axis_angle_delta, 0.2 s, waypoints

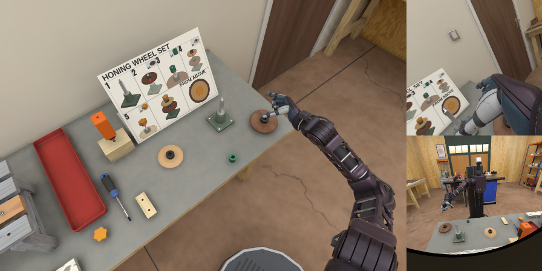R 446 -473 195, 88 32 -34, 34 -94 0, 61, tips 13 -11 103, 13 89 104, 5 37 63, -8 33 56, -18 33 50. Base. Camera 317 49 846, 30 -39 -87, -80 -60 -1

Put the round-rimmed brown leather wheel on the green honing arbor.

position: -3.2 -3.8 -6.8; rotation: -0.29 0.89 -0.34 10.2; gripper: 6.0; thumb: 0.0 0.0 0.0; index: 0.0 0.0 0.0; middle: 0.0 0.0 0.0; ring: 0.0 0.0 0.0; little: 0.1 0.0 0.0
base: 0.0 0.0 0.0
